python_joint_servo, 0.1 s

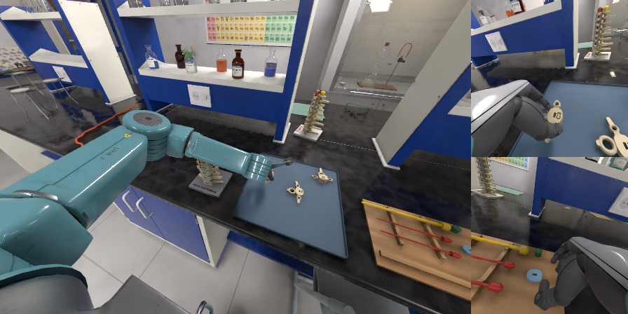R joints 72 62 -85 38 136 -44 -25, 564 -559 45, 11 42 -90, 97 -24 0, 25, tips 16 19 107, 16 74 108, 6 43 74. L joints 91 25 -109 98 34 -70 143, 585 86 72, 33 -38 -87, -76 -65 0, 18, tips 15 -23 124, 15 -69 126, 6 -44 69. Torso joints 359. Base. Head 23 40. Camera 129 33 526, 71 30 -64, 40 -92 0
right.servo_j([1.263, 1.076, -1.484, 0.669, 2.381, -0.763, -0.435])
right.gripper.move(0.025)
right.move_thumb(0.016, 0.019, 0.107)
right.move_index(0.016, 0.074, 0.108)
right.move_middle(0.006, 0.043, 0.074)
left.servo_j([1.596, 0.441, -1.906, 1.704, 0.595, -1.225, 2.492])
left.gripper.move(0.018)
left.move_thumb(0.015, -0.023, 0.124)
left.move_index(0.015, -0.069, 0.126)
left.move_middle(0.006, -0.044, 0.069)
torso.move(0.359)
base.move(0.000, 0.000, 0.000)
head.move(0.407, 0.693)

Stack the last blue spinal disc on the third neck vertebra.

right.servo_j([1.259, 1.073, -1.483, 0.665, 2.384, -0.762, -0.439])
left.servo_j([1.718, 0.663, -1.907, 1.839, 0.696, -0.983, 2.187])
left.gripper.move(0.003)
left.move_thumb(0.016, -0.035, 0.122)
left.move_index(0.016, -0.057, 0.123)
left.move_middle(0.006, -0.044, 0.067)
torso.move(0.361)
